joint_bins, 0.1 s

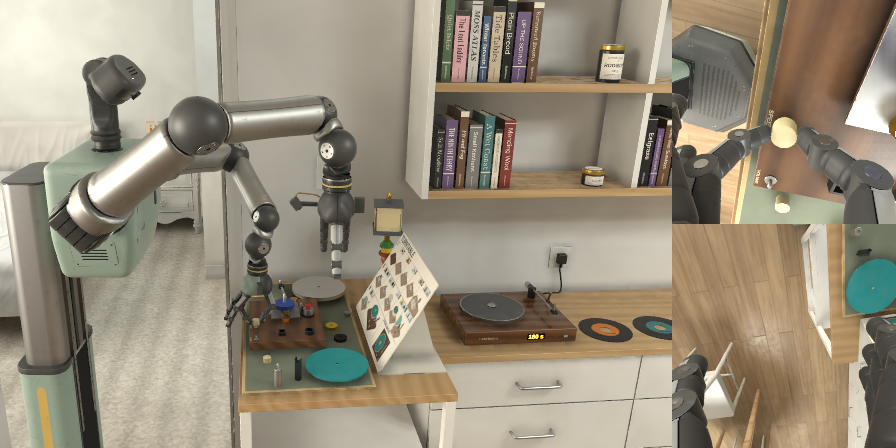R joints 133 25 -122 86 -83 39 52, 571 -199 453, 0 0 -100, 0 100 0, 126, tips 0 -75 145, 23 74 147, 0 74 147, -23 74 147. L joints 83 58 -116 122 -64 -17 -17, 358 279 69, -5 -1 -100, 97 24 -5, 18, tips 0 19 144, 23 -82 143, 0 -17 146, -23 -83 142. Torso joints 831. Base. Camera 519 -1475 954, 4 95 -32, 100 -3 2

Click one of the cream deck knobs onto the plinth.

128 128 128 128 128 128 128 255 128 128 128 128 128 128 128 128 128 128 128 128 128 128 128 128 128 128 128 2 128 128 128 128 128 128 128 128 128 128 128 128 128 128 128 128
